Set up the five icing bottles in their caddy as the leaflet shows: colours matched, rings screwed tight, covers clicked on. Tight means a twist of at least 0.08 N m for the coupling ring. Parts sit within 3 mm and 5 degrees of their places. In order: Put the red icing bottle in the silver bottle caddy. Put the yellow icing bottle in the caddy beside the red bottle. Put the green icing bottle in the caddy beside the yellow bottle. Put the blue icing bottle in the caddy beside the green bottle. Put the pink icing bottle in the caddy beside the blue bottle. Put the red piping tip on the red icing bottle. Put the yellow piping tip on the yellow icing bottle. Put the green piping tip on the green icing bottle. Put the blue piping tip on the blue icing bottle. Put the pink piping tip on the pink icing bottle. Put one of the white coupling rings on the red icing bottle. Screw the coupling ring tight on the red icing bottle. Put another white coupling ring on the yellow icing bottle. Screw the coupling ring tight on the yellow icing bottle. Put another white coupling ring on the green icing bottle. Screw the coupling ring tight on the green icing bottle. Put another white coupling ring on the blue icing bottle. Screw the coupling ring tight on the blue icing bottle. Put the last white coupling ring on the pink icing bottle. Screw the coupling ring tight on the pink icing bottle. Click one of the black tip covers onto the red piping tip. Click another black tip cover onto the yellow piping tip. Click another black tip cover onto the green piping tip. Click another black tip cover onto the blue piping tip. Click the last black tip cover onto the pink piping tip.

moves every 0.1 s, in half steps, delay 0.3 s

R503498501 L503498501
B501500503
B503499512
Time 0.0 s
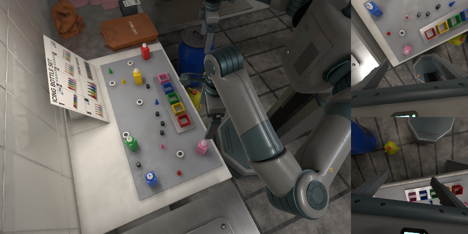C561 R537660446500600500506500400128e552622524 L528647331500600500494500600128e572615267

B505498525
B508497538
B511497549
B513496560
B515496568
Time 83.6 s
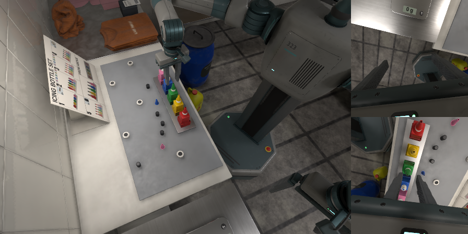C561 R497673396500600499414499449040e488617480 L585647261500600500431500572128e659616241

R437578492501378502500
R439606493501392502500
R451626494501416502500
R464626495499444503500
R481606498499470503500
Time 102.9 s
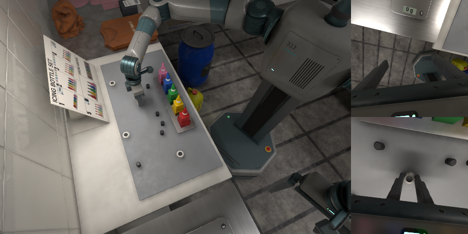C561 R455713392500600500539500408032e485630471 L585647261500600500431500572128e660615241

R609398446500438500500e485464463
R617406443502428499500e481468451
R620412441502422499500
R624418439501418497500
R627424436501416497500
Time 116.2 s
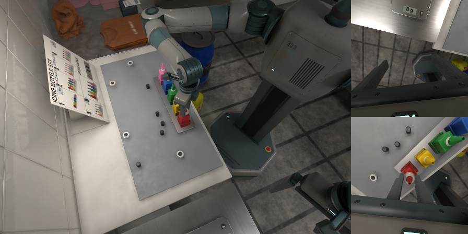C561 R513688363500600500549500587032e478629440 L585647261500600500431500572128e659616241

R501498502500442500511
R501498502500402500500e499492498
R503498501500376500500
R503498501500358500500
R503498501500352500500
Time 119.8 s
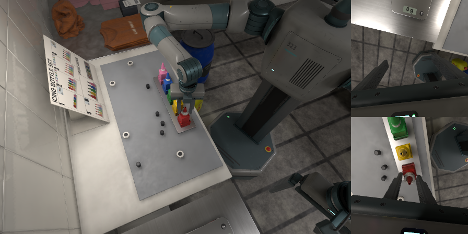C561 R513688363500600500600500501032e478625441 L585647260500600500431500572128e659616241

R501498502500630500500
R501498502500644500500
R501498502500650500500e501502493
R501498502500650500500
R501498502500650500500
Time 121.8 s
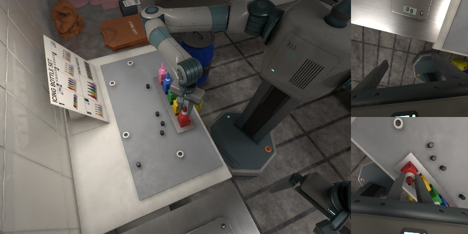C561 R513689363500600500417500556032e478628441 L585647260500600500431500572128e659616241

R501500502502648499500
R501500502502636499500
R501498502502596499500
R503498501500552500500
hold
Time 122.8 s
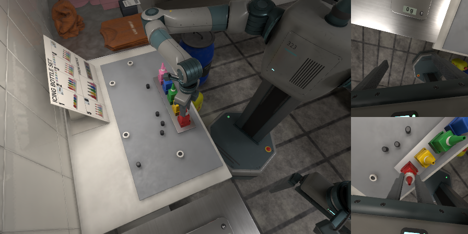C561 R513689363500600500549500587032e478630441 L585647261500600500431500572128e659616241

R501498502500404500500
R503498501500376500500
R503498501500360500500
R503498501500352500500e498492496
R501498502500350500500
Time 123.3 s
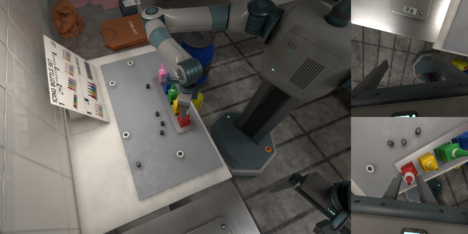C561 R513689363500600500517500599043e478629441 L585647260500600500431500572128e659616241

R501498502500350500500
R501498502498350501500
R501498502498348501500
R501498502498348501500e500492500
R501498502500348500500
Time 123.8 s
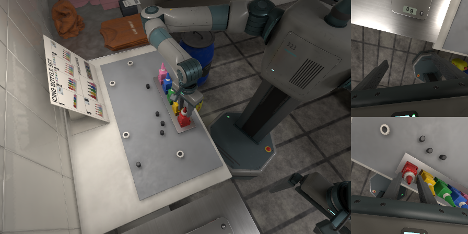C561 R513689363500600500424500565043e478628440 L585647260500600500431500572128e659616241

R503498501501350502500
R503500501500350500500
R503500501500350500500
R501498502500348500500e500496500
R501498502500348500500
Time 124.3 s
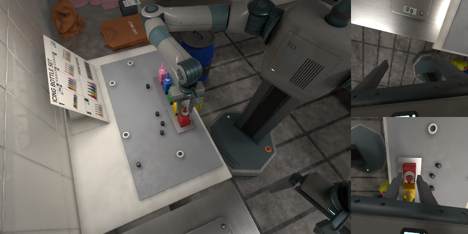C561 R513689363500600500407500465043e478627441 L585647261500600500431500572128e659616241

R501498502500348500500
R503500501500352500500
R503498501500358500500e498492496
R503498501500374500500
R501498502500416500500
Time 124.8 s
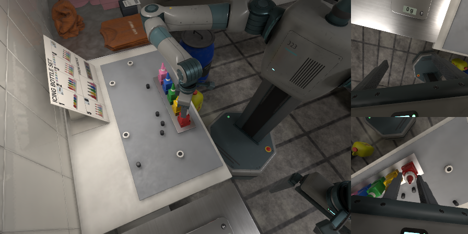C561 R513689363500600500486500401043e478626441 L585647261500600500431500572128e660615241

R501498502500456500500
hold
hold
hold
R501498502498510501481
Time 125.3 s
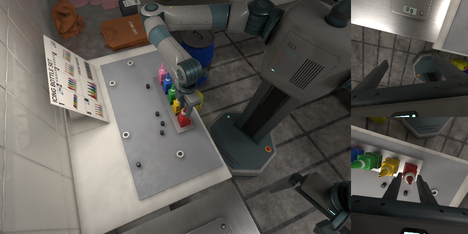C561 R513689363500600500551500414043e478625441 L585647260500600500431500572128e659616241

R501498502498524501500
R501498502500550500500
R503498501500578500500
R503498501500608500500
R503498501500630500500e501502493
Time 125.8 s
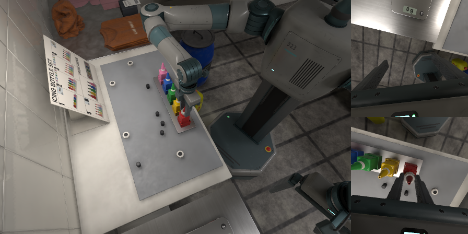C561 R513689363500600499545499411031e478626441 L585647260500600500431500572128e659616241

R501498502500644500500
R501498502500650500500
R501498502500650500500
R501498502500650500500e501506497
R501498502500650500500
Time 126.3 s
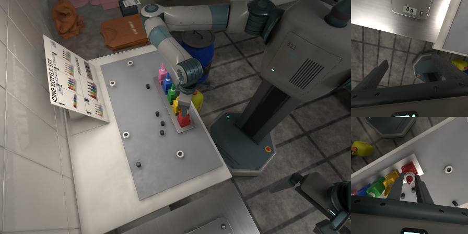C561 R513689363500600500466500406031e478626441 L585647260500600500431500572128e659616241

R501498502500652500500
R501498502500652500500e499500498
R501498502500652500500
R501498502500652500500
R501498502500652500500
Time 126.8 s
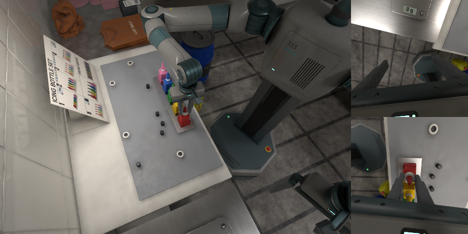C561 R513689363500600500401500484031e478628441 L585647260500600500431500572128e659616241

R501498502500646500500
R501498502501634502500
R502498504501622502500e500502496
R502498504501614502500
R502498504500606500500
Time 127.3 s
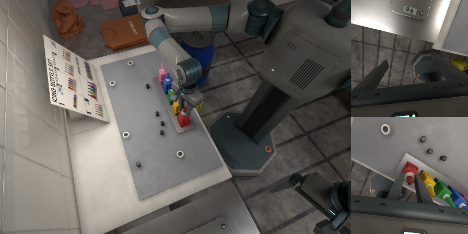C561 R513689363501600499437501578031e478629441 L585647260500600500431500572128e659616241

R501498502500592500500
R501500502500570500500
R501500502502542499500
hold
hold
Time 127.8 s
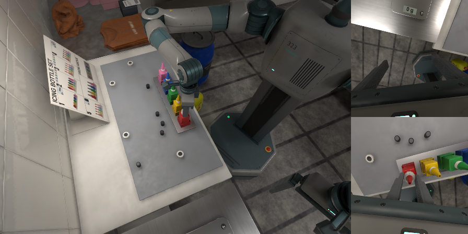C561 R513689363500600499506501600032e478629441 L585647260500600500431500572128e659616241

hold
hold
R502498504500532500500
R502498504500562500500e500500500
R500498504500584500500
R499498503500588500500
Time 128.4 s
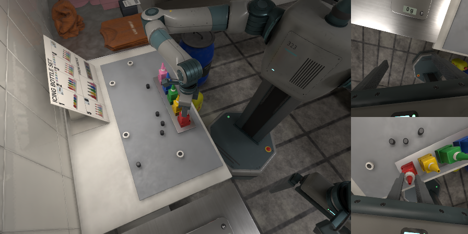C561 R513689363500600500519500598031e478630440 L585647260500600500431500572128e659616241

R502498504500564500500
hold
hold
R501500502
hold
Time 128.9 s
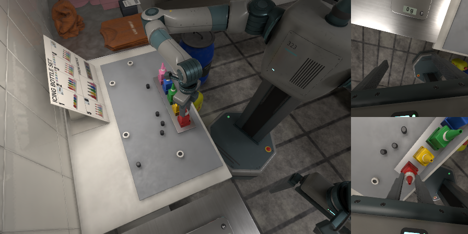C561 R513689363500600499561500579032e478630441 L585647260500600500431500572128e660616241

hold
R501500502500474500514
R501500502500444500512
R501498502501404502500e498494496
R501498502501378502500
R503496501500366500500
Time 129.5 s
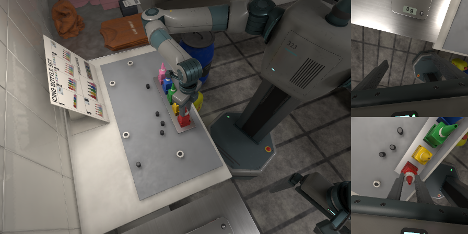C561 R513689363500600500563500578036e478630441 L585647260500600500431500572128e659616241

R503496501500372500500
R503496501500406500500
R501498502
hold
hold
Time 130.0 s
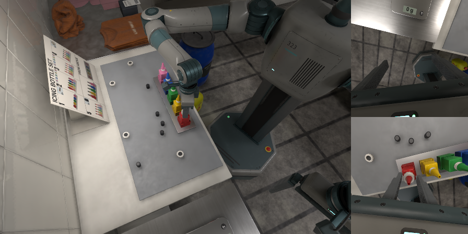C561 R513689363500600500490500599043e478630440 L585647260500600500431500572128e659616241

hold
hold
R503498501500534500480e498498501
R503498501500570500500
R503498501500598500500
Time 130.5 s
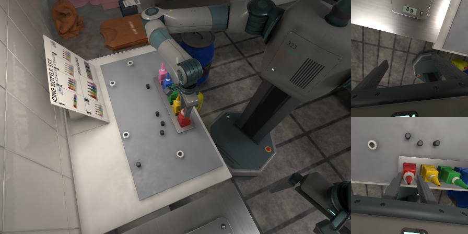C561 R513689363500600500468500595043e478630440 L585647260500600500431500572128e659616241

R501498502500604500500
R501498502500582500500
R499498503500552500500
hold
hold
